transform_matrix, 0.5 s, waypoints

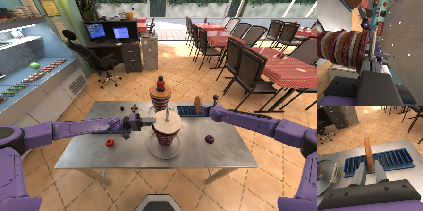R 688 -333 150, 82 1 -57, 1 -100 0, 28. L 473 26 260, 8 -100 0, 0 0 100, 9. Base. Head 0 45. Camera 132 0 718, 71 0 -70, 0 -100 0
right matrix: 0.574 0.009 0.819 0.688 0.005 -1.000 0.007 -0.333 0.819 0.000 -0.574 0.150; gripper: 0.028
left matrix: 0.997 0.001 0.079 0.473 0.079 0.000 -0.997 0.026 -0.001 1.000 0.000 0.260; gripper: 0.009
base: 0.000 0.000 0.000
head: 0.002 0.781

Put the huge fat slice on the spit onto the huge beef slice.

right matrix: 0.572 0.008 0.820 0.687 0.004 -1.000 0.007 -0.333 0.820 0.000 -0.572 0.150
left matrix: 0.997 0.001 0.079 0.473 0.079 0.004 -0.997 0.026 -0.001 1.000 0.003 0.262; gripper: 0.024
